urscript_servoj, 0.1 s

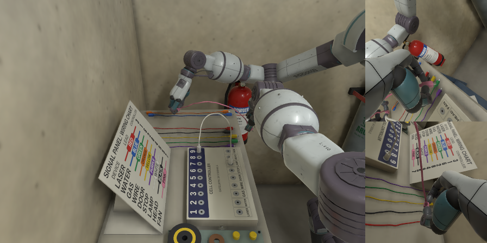R joints 54 37 -25 91 62 -75 -43, 790 -273 129, 23 -12 -97, 48 88 0, 0, tips 24 43 133, 27 72 135, 9 56 79. L joints 97 36 -96 125 73 -44 -24, 487 -101 158, 32 -11 -94, 33 94 0, 1, tips 24 -42 133, 27 -72 136, 9 -56 79. Torso joints 530. Base. Camera 703 747 761, 5 -83 -56, -100 -4 -3
servoj([0.9488, 0.6497, -0.4323, 1.5967, 1.0746, -1.3151, -0.7521]) # right
rq_move(254) # right
set_thumb([0.024, 0.043, 0.133]) # right
set_index([0.027, 0.072, 0.135]) # right
set_middle([0.009, 0.056, 0.079]) # right
servoj([1.6925, 0.6346, -1.6728, 2.1900, 1.2773, -0.7681, -0.4151]) # left
rq_move(253) # left
set_thumb([0.024, -0.042, 0.133]) # left
set_index([0.027, -0.072, 0.136]) # left
set_middle([0.009, -0.056, 0.079]) # left
set_torso([0.530])
set_base([0.000, 0.000, 0.0000])

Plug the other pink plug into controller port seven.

servoj([0.9939, 0.5814, -0.4528, 1.5910, 1.0775, -1.4009, -0.5802]) # right
set_thumb([0.026, 0.054, 0.128]) # right
set_index([0.029, 0.061, 0.130]) # right
set_middle([0.009, 0.056, 0.078]) # right
servoj([1.6844, 0.6706, -1.6710, 2.2250, 1.2233, -0.7568, -0.4099]) # left
rq_move(255) # left
set_thumb([0.025, -0.047, 0.131]) # left
set_index([0.028, -0.067, 0.133]) # left
set_base([0.000, 0.000, -0.0001])
